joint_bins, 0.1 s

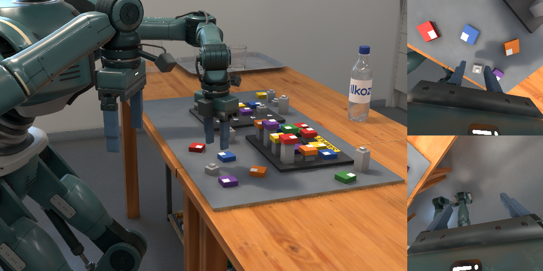R joints 82 71 -55 119 -78 115 -130, 355 -324 974, 0 0 -100, 0 -100 0, 110. L joints 88 23 -92 97 -94 89 128, 446 52 822, 2 3 -100, 80 -60 0, 42. Torso joints 280. Base. Camera 678 -1183 1308, -20 92 -35, 98 21 0

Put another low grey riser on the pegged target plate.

128 128 128 128 128 128 128 255 126 124 127 124 128 127 130 98 128 128 128 128
